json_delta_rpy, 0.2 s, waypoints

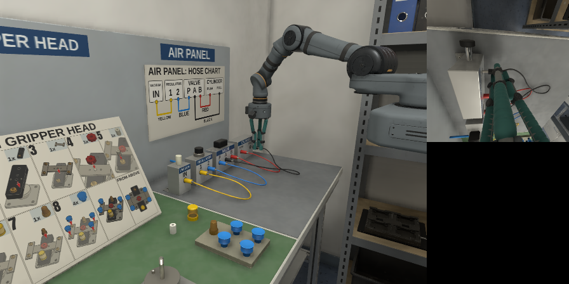R 661 -102 53, 0 0 -100, -54 -84 0, 17. Base. Camera -39 897 394, 68 -69 -26, -71 -70 0

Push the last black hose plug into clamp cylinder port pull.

{"arm": {"position": {"x": 14.6, "y": 2.4, "z": -0.4}, "grip": 0.00}}
